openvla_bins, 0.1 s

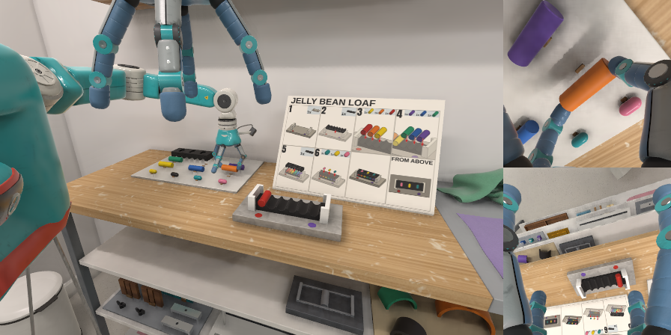R -61 -67 230, 1 93 37, -15 -36 92, 126, tips 0 -73 123, 72 0 123, 0 72 123, -72 0 123. L -74 -8 847, 1 93 37, 93 12 -35, 51, tips 0 33 124, 103 0 101, 0 -32 123, -104 0 100. Base. Camera 348, -1 -93 -37

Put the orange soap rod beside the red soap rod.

128 128 128 128 128 128 255 128 128 128 128 128 128 128 128 128 128 128 128 128 122 121 128 140 133 74 128 128 128 128 128 128 128 128 128 128 128 128 128 128 128
